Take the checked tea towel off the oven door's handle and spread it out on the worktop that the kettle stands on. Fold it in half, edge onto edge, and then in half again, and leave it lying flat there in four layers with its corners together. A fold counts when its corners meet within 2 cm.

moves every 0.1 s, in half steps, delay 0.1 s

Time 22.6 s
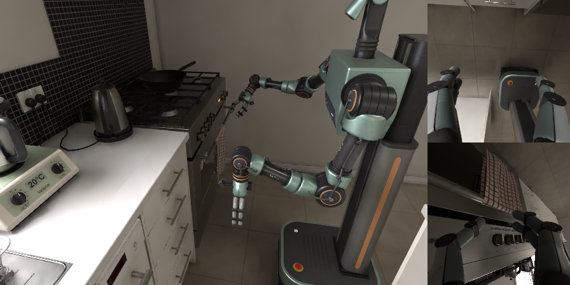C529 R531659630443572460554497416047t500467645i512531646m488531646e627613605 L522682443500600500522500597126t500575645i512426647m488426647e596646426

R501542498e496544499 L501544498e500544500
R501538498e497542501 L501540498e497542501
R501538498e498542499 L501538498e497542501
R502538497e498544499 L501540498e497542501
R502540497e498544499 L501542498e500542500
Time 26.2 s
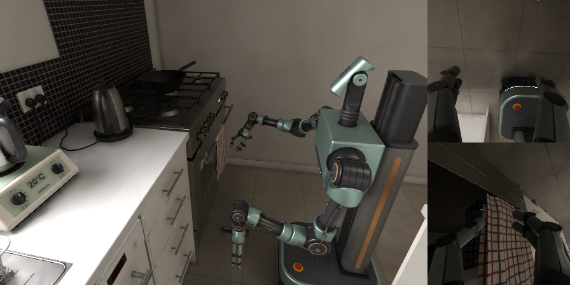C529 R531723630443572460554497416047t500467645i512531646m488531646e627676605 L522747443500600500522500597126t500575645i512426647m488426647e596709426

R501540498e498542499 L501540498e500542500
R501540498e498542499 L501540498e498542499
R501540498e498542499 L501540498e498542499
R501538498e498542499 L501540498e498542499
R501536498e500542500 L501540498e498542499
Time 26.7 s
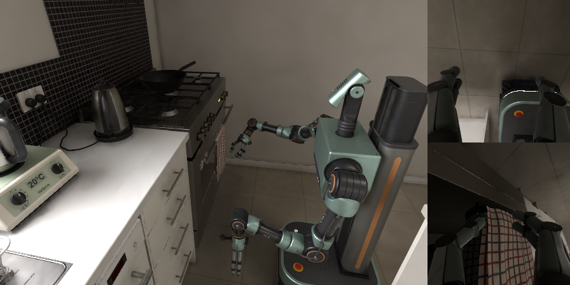C529 R531733630443572460554497416047t500467645i512531646m488531646e627687605 L522757443500600500522500597126t500575645i512426647m488426647e596721426

R501530498e501540503 L500532500e497542501
R501522498e501534503 L500524500e494536501
R501512498e499520502 L500512500e497522501
L501504498
hold
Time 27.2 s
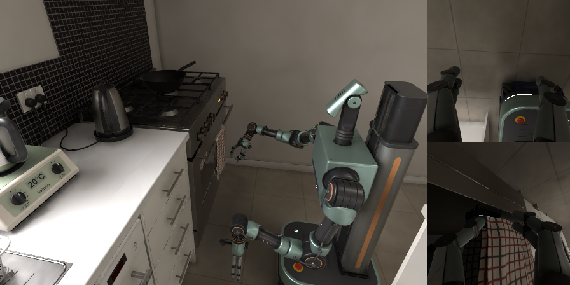C529 R531738630443572460554496416047t500467645i512531646m488531646e627694605 L522762443500600500522500597126t500575645i512426647m488426647e595728426

hold
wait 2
R469500503t500505500i500495500m500495500
R439504504
R433506495
R446506487501500498500t500504500i500495500m500495500
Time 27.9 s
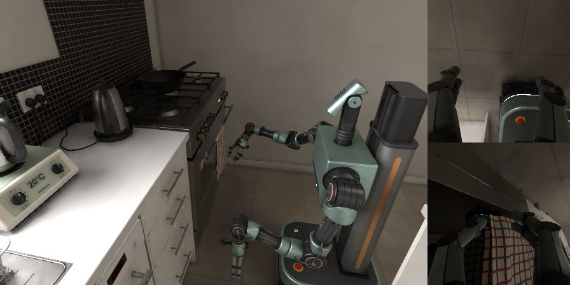C529 R523739631443572460555496416039t500471645i512528646m488528646e614694602 L522762443500600500522500597126t500575645i512426647m488426647e596728426

R467506477t500504500
R480508469t500504500i500495500m500495500
R490508469t500504500i500496500m500496500
R490504472t500503499
R494502481t500511497i500492498m500492498
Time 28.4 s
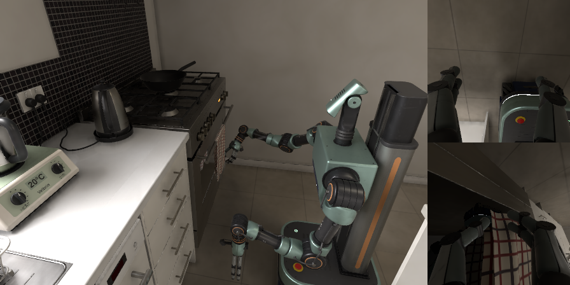C529 R515742624444572460555496416028t500477645i512522646m488522646e611697598 L522762443500600500522500597126t500575645i512426647m488426647e596728426

Rt500502500i500498500m500498500
Rt500506499i500495499m500495499
Rt500509497i500492498m500492498
Rt500516494i500487496m500487496
Rt500516493i500486495m500486495
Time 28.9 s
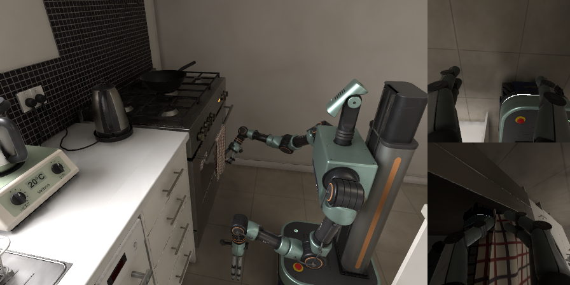C529 R515742623443572460555496416008t500488642i512513645m488513645e611697598 L522762443500600500522500597126t500575645i512426647m488426647e596728426

R500496500t500516492i500486494m500486494
Rt500514493i500487495m500487495
Rt500514493i500487495m500487495
R498498499t500516492i500486494m500485494
Rt500518490i500484492m500484492
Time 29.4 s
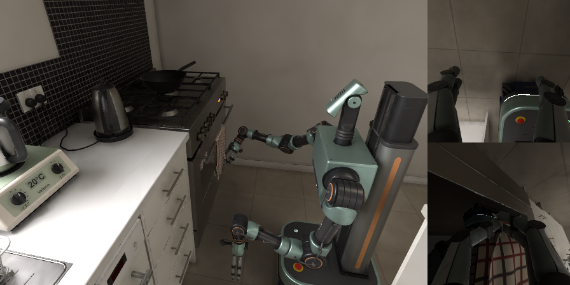C529 R515742623443572460554496416000t500496640i512506643m488506643e610697598 L522762443500600500522500597126t500575645i512426647m488426647e596728426

Rt500518489i500483492m500483492
Rt500519488m500482491
hold
Ri500482491
hold
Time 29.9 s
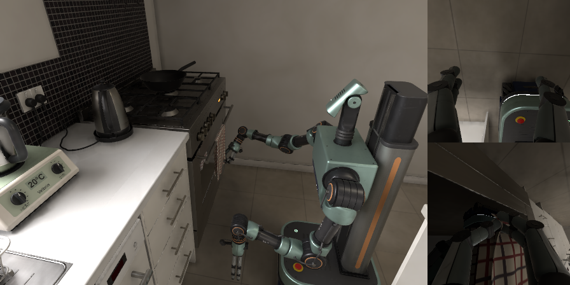C529 R514742623443572460554496416000t500497640i512505644m488505644e610697598 L522762443500600500522500597126t500575645i512426647m488426647e596728426

hold
Rt500520488m500482491
hold
R502494497
Ri500482490m500481490
hold
Rt500520487
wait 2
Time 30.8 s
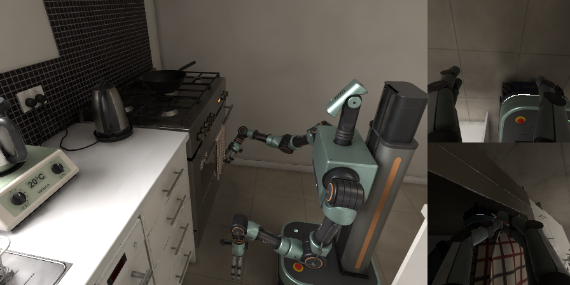C529 R515742623443572460554496416000t500497641i512505644m488505644e611697598 L522762443500600500522500597126t500575645i512426647m488426647e596728426

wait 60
R504494498498502499500
R519474486490504500500
R538454473482508502500
R547444467479508503500
R548444465476508503500
R546442464474508502500
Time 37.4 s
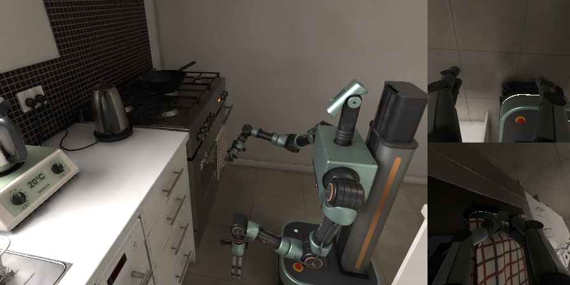C529 R522733618441566455550486414000t500497641i512505644m488505644e627696603 L522762443500600500522500597126t500575645i512426647m488426647e596728426

R545446466474508502500
R529464476484506501500
hold
hold
R500498500499498502500
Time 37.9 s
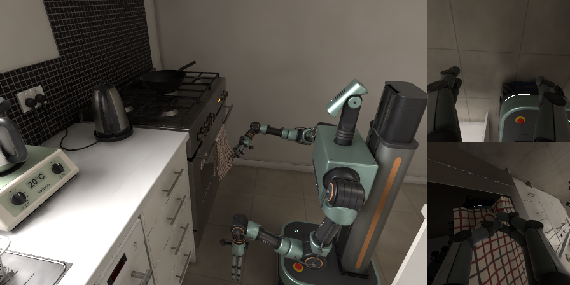C529 R529724612437559450545475414000t500497641i512505644m488505644e638691608 L522762443500600500522500597126t500575645i512426647m488426647e596728426

hold
hold
hold
R501496498
R501492498 L500494500
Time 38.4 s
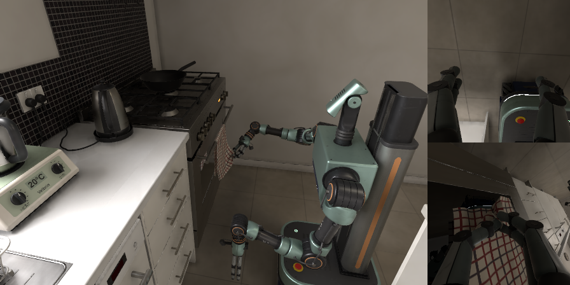C529 R529724612437559449546475415000t500497641i512505644m488505644e637691607 L522762443500600500522500597126t500575645i512426647m488426647e596728426

R501486498e498490499 L500488500e500488500
R501478498e498480499 L501480498e500478500
R501472498e498474499 L501472498e501470498
R503466499e498470499 L501468498e500468500
R503458499e498462499 L500460500e498462499
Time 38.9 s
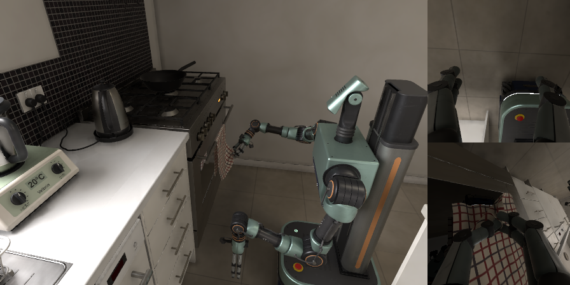C529 R529719612437559449546475415000t500497641i512505644m488505644e637685608 L522757443500600500522500597126t500575645i512426647m488426647e596722426

R501452498e499458502 L501454498e497458501
R501448498e499456502 L501448498e497458501
R501446498e499456502 L500448500e497458501
R501452498e497458501 L500452500e497458501
R501456498e498460499 L501458498e500458500
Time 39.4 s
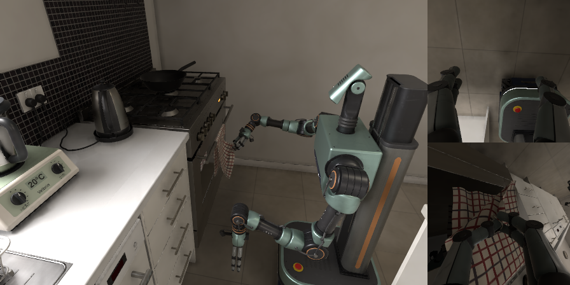C529 R529707612437559449546475415000t500497641i512505644m488505644e638673608 L522745443500600500522500597126t500575645i512426647m488426647e595711427

R501458498e497462498 L501460498e500458500
R501452498e498458499 L501454498e498456499
R501454498e498458499 L501456498e500456500
R501454498e498458499 L501456498e500456500
R501454498e498458499 L501456498e500456500
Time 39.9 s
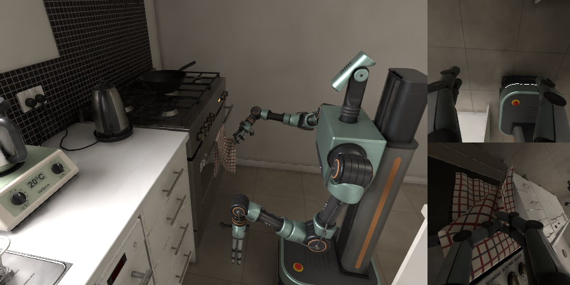C529 R529696612437559449546475415000t500497641i512505644m488505644e638662608 L522734443500600500522500597126t500575645i512426647m488426647e595699426

R501456498e498460499 L500458500e500458500
R501454498e498458499 L500454500e499456502
R501454498e498458499 L501456498e500456500
R501452498e498458499 L501454498e498456499
R501454498e498458499 L501456498e500458500
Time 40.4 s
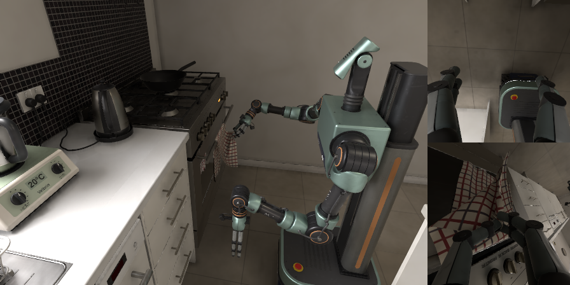C529 R529684612437559449546475415000t500497641i512505644m488505644e638650608 L522722443500600500522500597126t500575645i512426647m488426647e595688426

R501456498e498460499 L501458498e500458500
R501458498e498462499 L501460498e500458500
R501454498e498458499 L501456498e499458502
R501454498e498458499 L501454498e499458502
R502456497e498460499 L500458500e500458500
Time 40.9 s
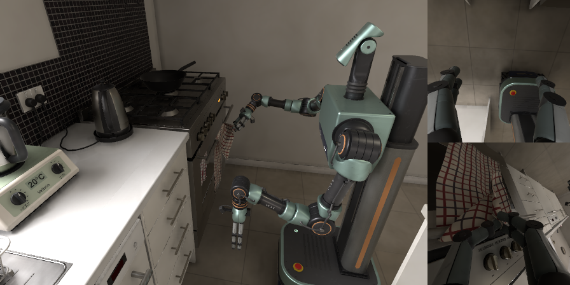C529 R529673612437559449546475415000t500497641i512505644m488505644e638639608 L522711443500600500522500597126t500575645i512426647m488426647e595677426

R502456497e498458499 L500456500e500458500
R501456498e498460499 L501458498e500458500
R501454498e498458499 L501454498e500458500
R501452498e498458499 L501456498e498458499
R501456498e498460499 L501458498e500458500
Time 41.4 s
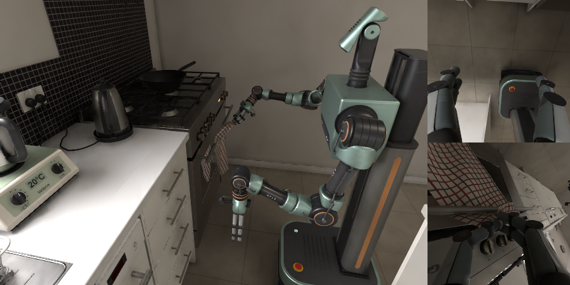C529 R529662612437559449546475415000t500497641i512505644m488505644e638628608 L522699443500600500522500597126t500575645i512426647m488426647e595665427

R501456498e498460499 L501460498e500458500
R501454498e498458499 L501454498e500456500
R502454497e498458499 L501456498e500456500
R502452497e500456500 L501452498e497456501
R504456498e498460499 L501458498e500458500
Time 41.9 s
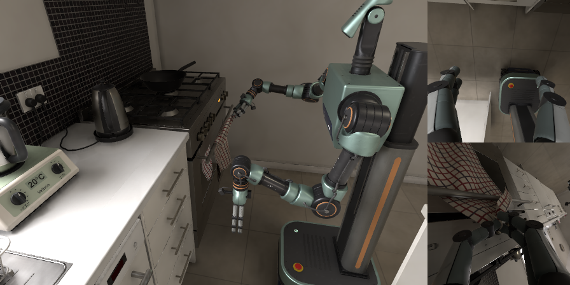C529 R529650612437559449546475415000t500497641i512505644m488505644e638616608 L522688443500600500522500597126t500575645i512426647m488426647e595654426

R503456499e498460499 L501458498e500458500
R501454498e498458499 L501456498e500456500
R501452498e498458499 L501454498e498456499
R501456498e497460498 L501458498e500458500
R501462498e497464498 L501464498e500458500
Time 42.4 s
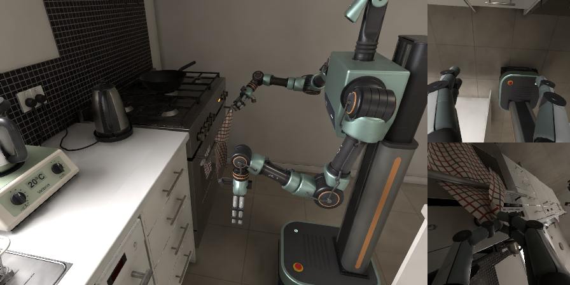C529 R529639612437559449546475415000t500497641i512505644m488505644e638605608 L522677443500600500522500597126t500575645i512426647m488426647e595643426

R502470497e496468495 L501472498e503460499
R502476497e498476496 L501478498e501472498
R501484498e498486499 L501484498e500484500
R501490498
hold
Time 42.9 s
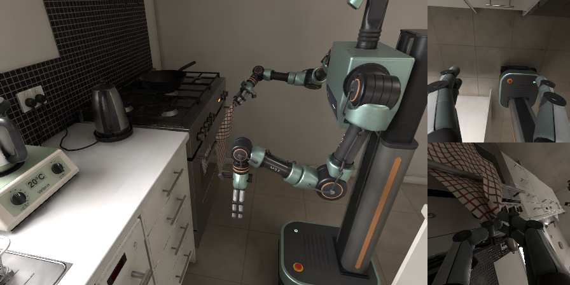C529 R529633612437559449546475415000t500497641i512505644m488505644e637600607 L522671443500600500522500597126t500575645i512426647m488426647e596636426

hold
hold
hold
hold
hold
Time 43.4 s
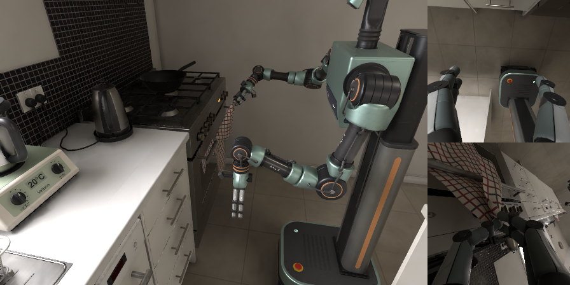C529 R529633612437559449546475415000t500497641i512505644m488505644e637599607 L522671444500600500522500597126t500575645i512426647m488426647e596636426

hold
hold
hold
hold
hold
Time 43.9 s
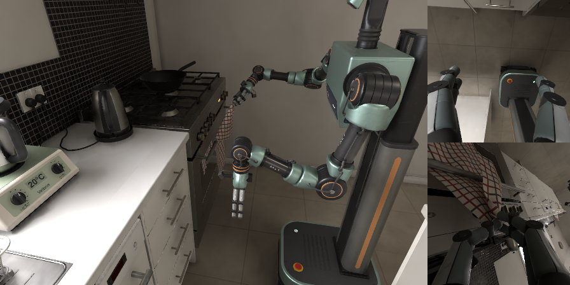C529 R529633612437559449546475415000t500497641i512505644m488505644e637599607 L522671444500600500522500597126t500575645i512426647m488426647e596636426

hold
hold
hold
hold
hold
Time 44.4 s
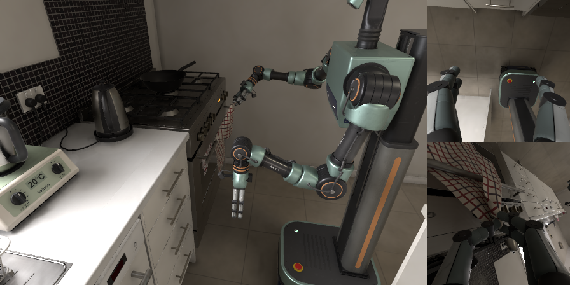C529 R529633612437559449546475415000t500497641i512505644m488505644e637599607 L522671444500600500522500597126t500575645i512426647m488426647e596636426

hold
hold
hold
hold
hold
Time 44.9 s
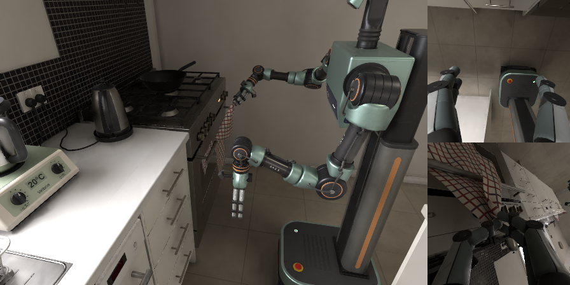C529 R529633612437559449546475415000t500497641i512505644m488505644e637599608 L522671444500600500522500597126t500575645i512426647m488426647e596636426

hold
hold
hold
hold
hold
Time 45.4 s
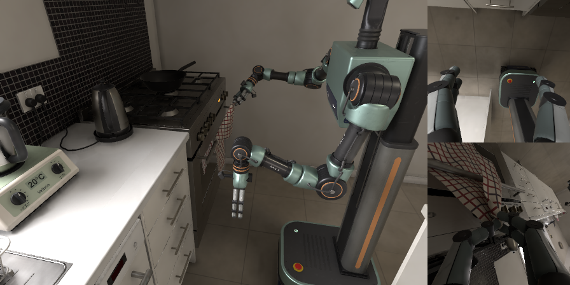C529 R529633612437559449546475415000t500497641i512505644m488505644e637599608 L522671444500600500522500597126t500575645i512426647m488426647e596636426

hold
hold
hold
hold
R487458491489506498500 L502504511508510503500t500498500i500502500m500502500
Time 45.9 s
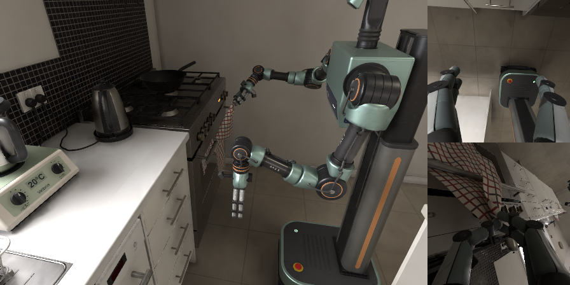C529 R529633612437559449546475415000t500497641i512505644m488505644e637599608 L522671444500600500522500597126t500575645i512426647m488426647e596636426

R474418485478512497500 L503510524517522504500t500495502i500504502m500504502
R467398480473514496500 L502512528520526506500t500497500i500503500m500503500
R469400479471514497500 L502510528520526506500t500494502i500505501m500505501
R470400477471514497500 L504508529520526506500t500483504i500513503m500513503
R471398478471514497500 L506506531522526507500t500498499i500503499m500503499
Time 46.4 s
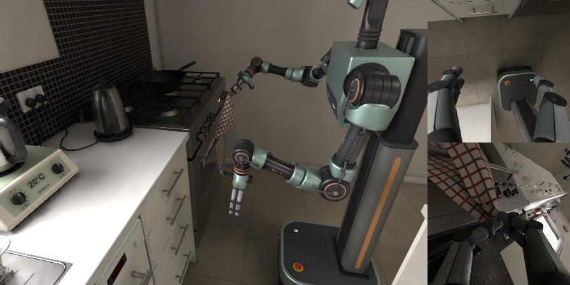C529 R521612608433550444536456418000t500497641i512505644m488505644e632596609 L522674451497599514541488590120t500569647i512432648m488432648e599637424

R475398476471514497500 L507504532520524509500t500502497
R479398474471512497500 L507502532520524509500t500502499i500499499m500499499
R482398473470510494500 L507500532522524510500t500501499i500500499m500500499
R485400473468508493500 L507500532522522510500t500495501i500504501m500504501
R490400469467508492500 L507498532524522511500t500484502i500513502m500513502
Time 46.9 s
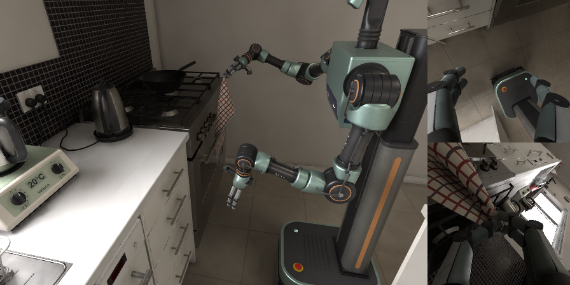C529 R515585602429538440524434429000t500497641i512505644m488504644e625593610 L523675460495594533561477575112t500565647i512436647m488436647e602637422

R493398468467508492500 L509496533524522511500t500497499i500503499m500503499
R495396468467508492500 L510492531523520513500t500501498
R495398468468506493500 L510490531523520513500t500500499i500500499m500500499
R495400468470506491500 L509488530524518514500t500502499i500501499m500501499
R494398467468506490500 L509488530526518515500t500496500i500505500m500505500
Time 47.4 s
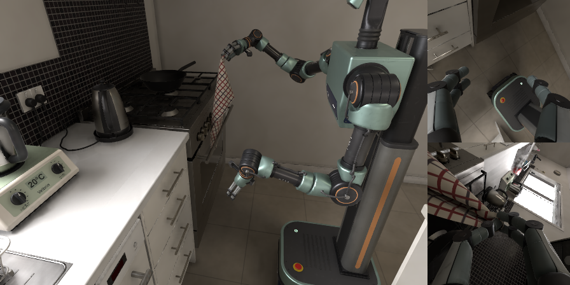C529 R512556593427524436513413453000t500497641i512505644m488504644e616589610 L526673470493583555578471555099t500558646i512442647m488442647e606638420

R495396465467508492500t500520487 L510486528526516515500t500485501i500513501m500513501
R496404463470508494500 L509482526526514515500t500496499i500504500m500504500
R499418451481504496500 L509478526525514517500t500502500
R502440436 L510478524525512517500t500498500i500504500m500504500
R505468411 L509476523526510518500t500501499i500501499m500501499
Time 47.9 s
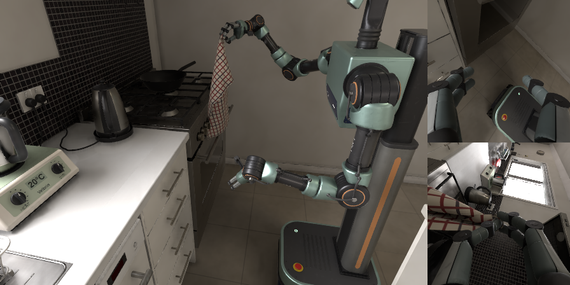C529 R511535584425514435506404472000t500497641i512505644m488504644e605585607 L527668478490569572588473538088t500554646i512449647m488449647e610638416

R506488392 L507474522527510521500t500496500i500503500m500503500
R506496385 L506470519525508520500t500486499i500511500m500511500
R508498382 L506468516527506521500t500496500i500504500m500504500
R507498384 L505468513527502521500t500499500
R507498384 L505466511527502521500t500499500i500504500m500504500
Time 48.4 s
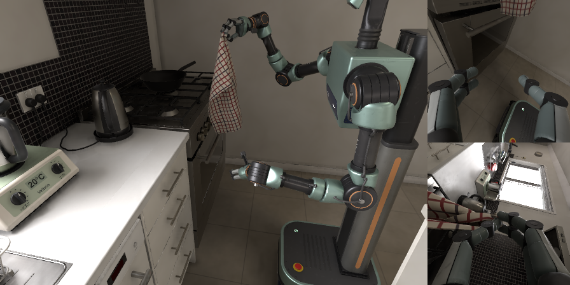C529 R512532556425514435507404472000t500497641i512505644m488504644e593594596 L529661484485548586595482526070t500544646i512457647m488457647e615637413

R508498382 L503464507527500521500t500488499i500512499m500512499
R507498384 L499464502527496521500t500498500i500504500m500504500
R505498390 L498466499525494520500t500499500i500501500m500501500
R506498392 L498464496524492519500t500498500i500501500m500501500
R507496408 L494464491522490517500t500494499i500504500m500504500
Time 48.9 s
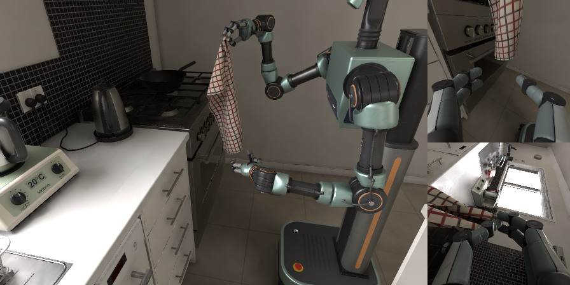C529 R513532526425514435507404472000t500497641i512505644m488504644e573602561 L528651485476524594596494526061t500541646i512463647m488463647e620636409

R508496421 L493466488524486519500t500499500i500501500m500501500
R507498451 L495476489515490513500t500499500
Li500499500m500499500
L501496503502498501500
hold
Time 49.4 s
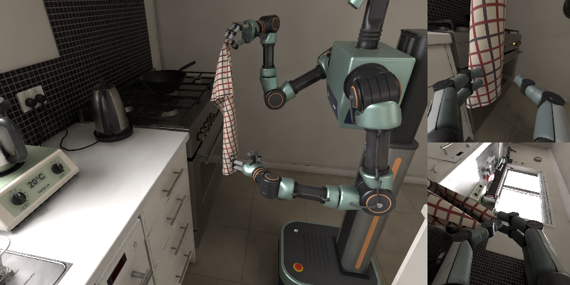C529 R514532512425514435507404472000t500497641i512505644m488504644e569602542 L527645483468509594595500532055t500537646i512464647m488464647e623635407

L502498501
hold
hold
L503498499
L504498501
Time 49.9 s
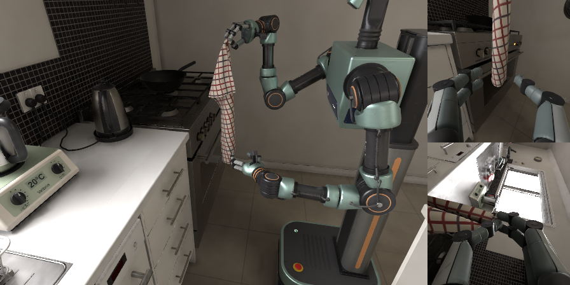C529 R514532512425514435507404472000t500497641i512505644m488504644e569602542 L527645483467508594594500533055t500537646i512464647m488464647e623635408

hold
L503498499
hold
hold
hold
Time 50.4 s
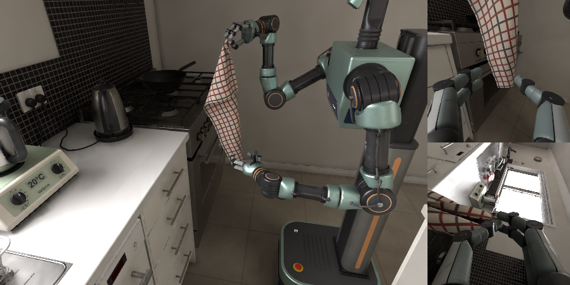C529 R514532512425514435507404472000t500497641i512505644m488504644e569602542 L527645483467508594594500533055t500537646i512464647m488464647e623635407

hold
hold
hold
hold
hold
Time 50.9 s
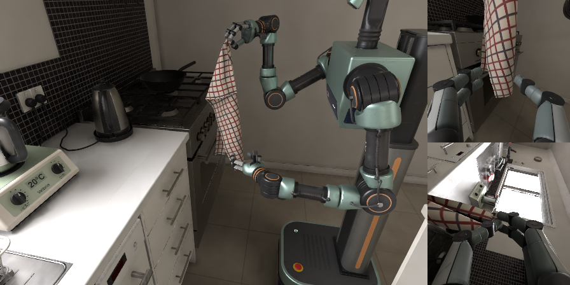C529 R514532512425514435507404472000t500497641i512505644m488504644e569602542 L527645483467508594594500533055t500537646i512464647m488464647e623635407

hold
hold
hold
hold
hold
